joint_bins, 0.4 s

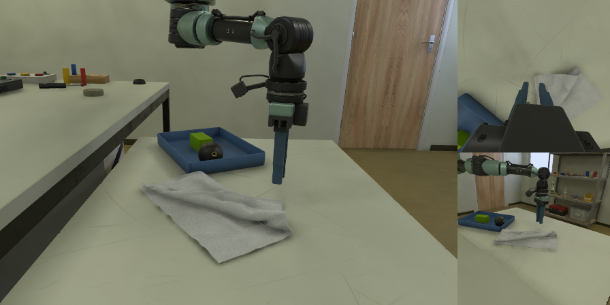R joints 2 92 -96 47 95 -87 -27, 594 211 780, 0 0 -100, 95 -31 0, 22. Torso joints 409. Camera 1189 103 1019, -95 2 -32, 1 100 2

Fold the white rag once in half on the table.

126 125 127 124 123 133 108 70 128
